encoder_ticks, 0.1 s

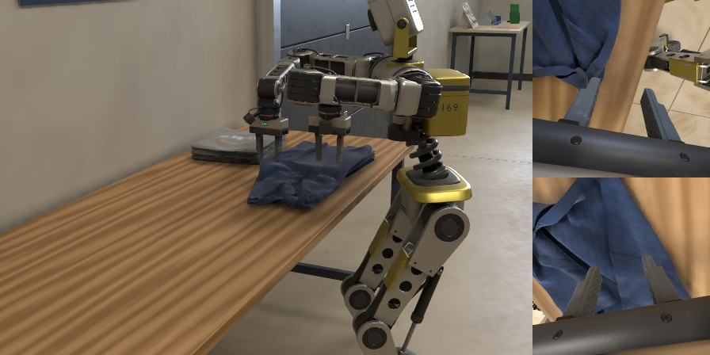R joints 94 38 -100 108 -90 82 13, 412 -130 920, 0 0 -100, 84 -54 0, 50. L joints 98 11 -96 126 -87 82 -3, 245 -7 947, 0 0 -100, -89 46 0, 50. Torso joints 404. Base. Camera 499 1877 1457, -4 -96 -29, -100 4 -1
3117,2481,906,3281,1029,2976,2195,50,3164,2179,953,3485,1063,2975,2009,50,404,0,0,2048

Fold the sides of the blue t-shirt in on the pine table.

3090,2480,890,3301,994,2951,2246,50,3164,2210,949,3521,1058,2974,2013,50,403,0,0,2048
